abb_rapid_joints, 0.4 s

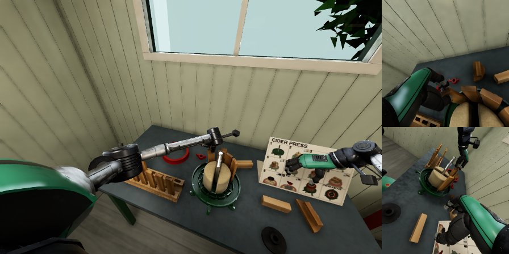R joints 55 32 -40 46 86 -84 -84, 563 -265 271, 0 0 -100, 13 99 0, 65, tips 15 6 124, 21 87 126, 4 87 126, -13 87 122, -27 89 109. L joints 52 25 -65 78 18 -78 87, 594 133 248, 8 -9 -99, -82 -57 -2, 9, tips 16 -32 124, 25 -56 126, 7 -56 124, -10 -43 56, -22 -42 51. Torso joints 436. Base. Camera 82 35 771, 75 32 -58, 39 -92 0
T_ROB_R: MoveAbsJ [55.3,31.6,-39.6,46.2,85.6,-83.6,-83.5], vmax, fine, tool0;
T_ROB_R: g_MoveTo 65.5;
T_ROB_R: Set_thumb [15.2,6.4,124.5];
T_ROB_R: Set_index [20.7,86.9,125.7];
T_ROB_R: Set_middle [4.1,86.9,125.8];
T_ROB_R: Set_ring [-12.9,86.8,121.6];
T_ROB_R: Set_little [-27.4,88.8,109.3];
T_ROB_L: MoveAbsJ [52.1,24.7,-64.7,77.5,18.1,-77.7,87.2], vmax, fine, tool0;
T_ROB_L: g_MoveTo 8.6;
T_ROB_L: Set_thumb [16.4,-32.1,124.2];
T_ROB_L: Set_index [24.6,-55.8,125.8];
T_ROB_L: Set_middle [7.3,-55.5,124.5];
T_ROB_L: Set_ring [-10.1,-43.2,55.6];
T_ROB_L: Set_little [-22.0,-42.2,50.9];
Set_torso [435.6];
Set_base [0.0,0.0,0.0];

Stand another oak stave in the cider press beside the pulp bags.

T_ROB_R: MoveAbsJ [55.2,31.6,-39.6,46.3,85.6,-83.6,-83.5], vmax, fine, tool0;
T_ROB_R: g_MoveTo 64.8;
T_ROB_R: Set_thumb [14.9,6.3,124.5];
T_ROB_R: Set_middle [4.1,87.1,125.9];
T_ROB_R: Set_ring [-12.8,87.6,121.6];
T_ROB_R: Set_little [-27.4,88.5,109.4];
T_ROB_L: MoveAbsJ [51.4,24.6,-64.8,76.8,17.5,-76.4,87.6], vmax, fine, tool0;
T_ROB_L: g_MoveTo 0.0;
T_ROB_L: Set_thumb [18.1,-53.1,116.9];
T_ROB_L: Set_index [21.6,-46.4,121.8];
T_ROB_L: Set_middle [5.8,-44.9,118.9];
T_ROB_L: Set_ring [-10.2,-43.5,55.5];
T_ROB_L: Set_little [-21.4,-41.7,51.2];
